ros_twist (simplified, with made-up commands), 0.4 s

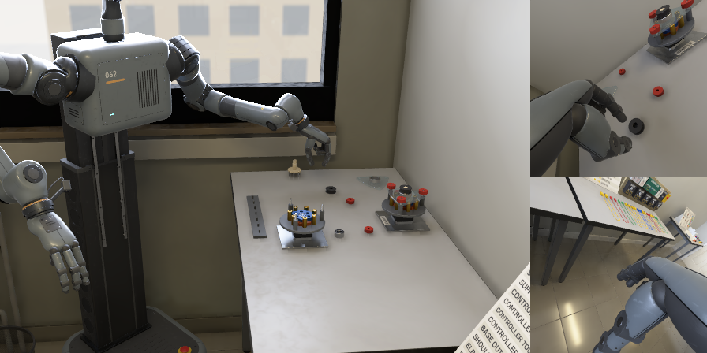R 442 -405 158, 0 0 -100, 100 0 0, 96, tips 17 -13 122, 29 106 123, 6 107 125, -18 107 121. L 342 575 117, 3 0 -100, -63 -77 -2, 12, tips 17 -26 124, 25 -66 125, 6 -43 74, -13 -40 66. Base. Camera 1541 -895 883, -64 65 -40, 71 71 1

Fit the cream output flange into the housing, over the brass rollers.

right_twist: {linear: {x: 0.000, y: 0.000, z: 0.000}, angular: {x: 0.00, y: 0.00, z: 0.00}}
right_gripper: {position: 0.096}
right_thumb: {thumb_x: 0.000, thumb_y: 0.000, thumb_z: 0.000}
right_index: {index_x: 0.000, index_y: 0.000, index_z: 0.000}
right_middle: {middle_x: 0.000, middle_y: 0.000, middle_z: 0.000}
right_ring: {ring_x: 0.000, ring_y: 0.000, ring_z: 0.000}
left_twist: {linear: {x: -0.147, y: 0.063, z: -0.019}, angular: {x: -0.02, y: 0.03, z: 1.19}}
left_gripper: {position: 0.012}
left_thumb: {thumb_x: 0.000, thumb_y: 0.000, thumb_z: 0.000}
left_index: {index_x: 0.000, index_y: 0.000, index_z: 0.000}
left_middle: {middle_x: 0.000, middle_y: 0.000, middle_z: 0.000}
left_ring: {ring_x: 0.000, ring_y: 0.000, ring_z: 0.000}
cmd_vel: {linear: {x: 0.000, y: 0.000}, angular: {z: 0.000}}
